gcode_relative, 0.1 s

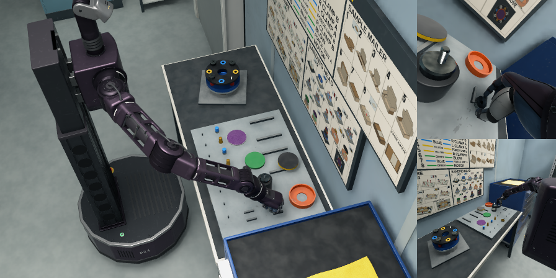R 495 -561 47, 0 0 -100, 93 -35 0, 16, tips 13 19 104, 13 60 105, 5 37 61, -8 34 55, -18 33 49. Base. Camera 129 -1400 1577, 12 61 -78, 96 -28 -7

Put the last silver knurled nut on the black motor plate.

G91 G1 X-0.1 Y-0.1 Z-1.8 A0.0 B0.0 C0.0 S21.2
M100 (thumb) 0.1 -1.3 -0.1
M100 (index) 0.1 1.4 -0.1
M100 (middle) 0.0 0.0 1.1
